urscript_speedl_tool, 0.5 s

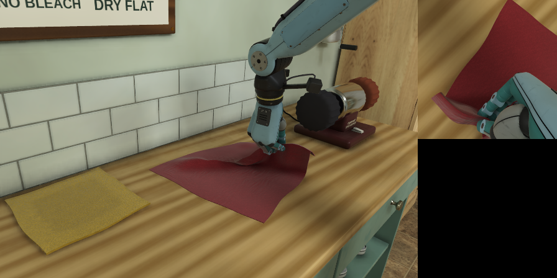R 192 323 737, 47 69 56, -44 73 -53, 0, tips 13 38 125, 19 51 126, 4 51 125, -13 47 122, -28 49 109. Camera 1285, 1 39 92, 100 -3 0

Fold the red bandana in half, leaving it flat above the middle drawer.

speedl(in_tool([0.011, 0.102, -0.127, 0.51, -0.06, -0.04]), a=5)
rq_move(255)
set_thumb([0.000, 0.000, 0.000])
set_index([0.000, 0.000, 0.000])
set_middle([0.000, 0.000, 0.000])
set_ring([0.000, 0.000, 0.000])
set_little([0.000, 0.000, 0.000])
